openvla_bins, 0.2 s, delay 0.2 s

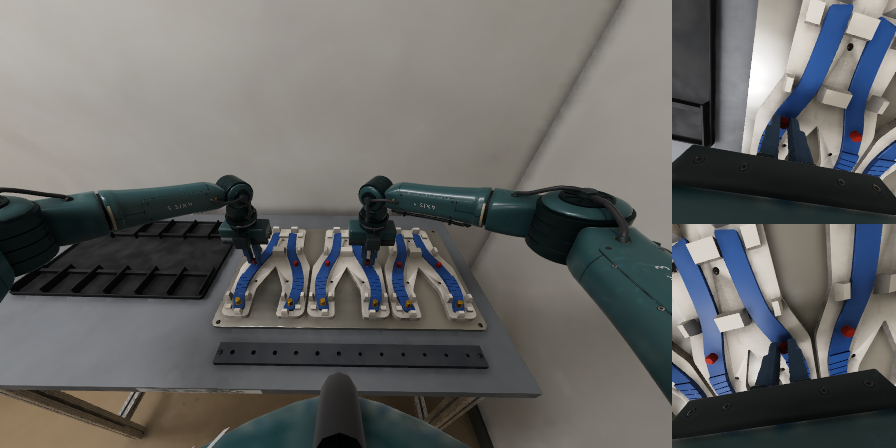R 87 97 611, 0 79 62, 100 1 -2, 12. L -223 94 615, -1 79 62, 100 1 0, 12. Base. Camera 1367, 0 -79 -62

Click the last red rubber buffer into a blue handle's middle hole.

128 129 129 128 128 128 17 128 130 129 128 128 128 17 128 128 128
